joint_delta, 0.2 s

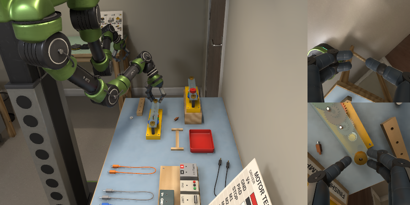R joints -66 34 68 -41 -101 -96, 377 284 98, -1 -1 -100, -89 45 0, 29, tips 0 -23 145, 12 24 147, -12 23 147. L joints 95 22 94 35 -95 127, 100 759 142, 0 0 -100, 85 53 0, 22, tips 0 20 130, 12 -19 130, -12 -19 131. Torso joints 596. Base. Camera 499 -1005 851, -9 85 -51, 100 7 -5

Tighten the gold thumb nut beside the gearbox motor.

R500475541511560403503t500498500i500500500m500501500 L500500500500500500501t500500500i500500500m500500500 B500500500
